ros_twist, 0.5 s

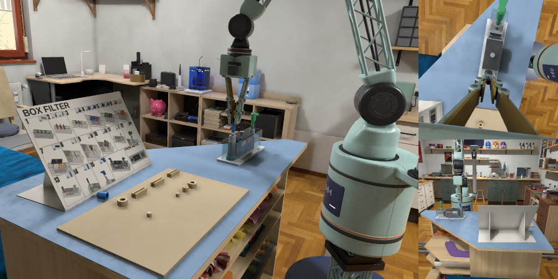R 481 -204 184, -1 -1 -100, -82 57 0, 12. Base. Camera 751 1014 465, -14 -95 -29, -99 13 6

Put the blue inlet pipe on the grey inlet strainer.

twist: {linear: {x: 0.005, y: 0.009, z: -0.014}, angular: {x: 0.04, y: 0.01, z: -0.02}}
gripper: {position: 0.000}
cmd_vel: {linear: {x: 0.000, y: 0.000}, angular: {z: 0.000}}
